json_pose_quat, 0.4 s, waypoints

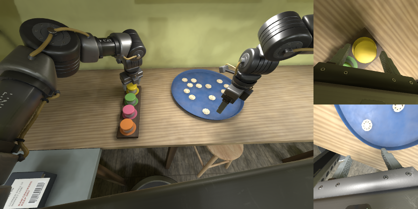R 395 -353 137, 0 0 -100, 54 -84 0, 78. L 663 56 67, 28 15 -95, 49 -87 0, 78. Base. Head -9 52. Camera 125 -12 543, 61 -9 -78, -15 -99 0
{"right": {"position": [0.395, -0.353, 0.137], "rotation": [0.002, -0.959, -0.282, 0.000], "gripper": 0.078}, "left": {"position": [0.663, 0.056, 0.067], "rotation": [0.040, -0.955, -0.247, -0.157], "gripper": 0.078}, "base": [0.000, 0.000, 0.000], "head": [-0.151, 0.900]}

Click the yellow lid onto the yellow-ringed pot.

{"left": {"position": [0.662, 0.058, 0.086], "rotation": [0.038, -0.956, -0.248, -0.151]}}
